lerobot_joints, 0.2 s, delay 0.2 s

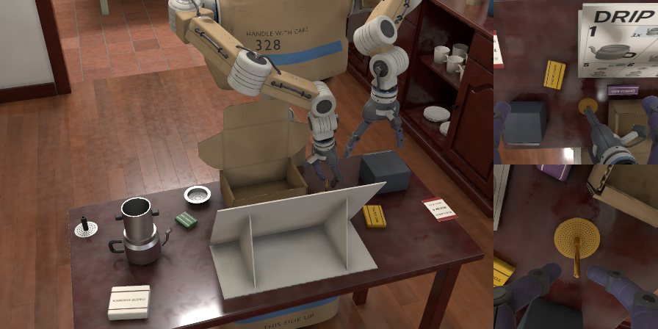R joints 80 -16 -114 67 -56 4 -27, 319 61 78, -8 19 -98, -93 -37 0, 24, tips 0 -22 146, 0 19 146. L joints 114 -9 -127 54 -71 42 -117, 480 99 299, 0 0 -100, 0 -100 0, 126, tips 0 75 146, 0 -74 147. Torso joints 557. Base. Camera 1451 -526 1091, -76 23 -61, 28 96 0
{"right_j1.pos": 80.1, "right_j2.pos": -15.7, "right_j3.pos": -114.2, "right_j4.pos": 66.9, "right_j5.pos": -55.8, "right_j6.pos": 4.0, "right_j7.pos": -27.1, "right_grip.pos": 19, "right_thumb_x.pos": 0.0, "right_thumb_y.pos": -22.2, "right_thumb_z.pos": 146.0, "right_index_x.pos": 0.0, "right_index_y.pos": 18.9, "right_index_z.pos": 146.1, "left_j1.pos": 114.2, "left_j2.pos": -9.2, "left_j3.pos": -126.6, "left_j4.pos": 53.7, "left_j5.pos": -70.6, "left_j6.pos": 42.1, "left_j7.pos": -117.5, "left_grip.pos": 100, "left_thumb_x.pos": 0.0, "left_thumb_y.pos": 74.6, "left_thumb_z.pos": 146.0, "left_index_x.pos": 0.0, "left_index_y.pos": -74.1, "left_index_z.pos": 146.5, "t1.pos": 556.9, "forward.pos": 0.0, "left.pos": 0.0, "turn_left.pos": 0.0}

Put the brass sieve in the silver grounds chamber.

{"right_j1.pos": 79.7, "right_j2.pos": -15.8, "right_j3.pos": -114.4, "right_j4.pos": 66.7, "right_j5.pos": -55.5, "right_j6.pos": 3.7, "right_j7.pos": -27.2, "right_grip.pos": 18, "right_thumb_x.pos": 0.0, "right_thumb_y.pos": -20.3, "right_thumb_z.pos": 145.9, "right_index_x.pos": 0.0, "right_index_y.pos": 19.6, "right_index_z.pos": 146.1, "left_j1.pos": 114.2, "left_j2.pos": -9.2, "left_j3.pos": -126.6, "left_j4.pos": 53.7, "left_j5.pos": -70.5, "left_j6.pos": 42.1, "left_j7.pos": -117.5, "left_grip.pos": 100, "left_thumb_x.pos": 0.0, "left_thumb_y.pos": 74.6, "left_thumb_z.pos": 146.0, "left_index_x.pos": 0.0, "left_index_y.pos": -74.1, "left_index_z.pos": 146.5, "t1.pos": 556.9, "forward.pos": 0.1, "left.pos": 0.0, "turn_left.pos": 0.0}
